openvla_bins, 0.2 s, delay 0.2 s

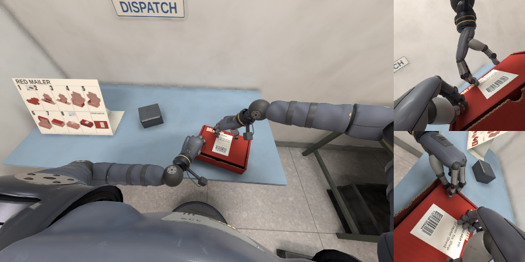R 144 28 638, 15 57 81, -93 -21 32, 67, tips 15 6 124, 22 89 125, 4 88 126, -12 88 122, -28 90 109. L 23 63 628, 29 0 96, -35 93 11, 0, tips 16 -49 123, 25 -55 126, 6 -53 126, -10 -41 59, -22 -41 54. Base. Camera 1438, 0 -58 -82

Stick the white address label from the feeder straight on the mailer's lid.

128 128 128 128 128 128 179 128 128 128 128 128 128 128 127 127 128 128 128 128 128 128 128 127 126 128 128 128 0 128 127 127 128 129 128 128 128 128 128 128 127 128 127 127 128 128 128
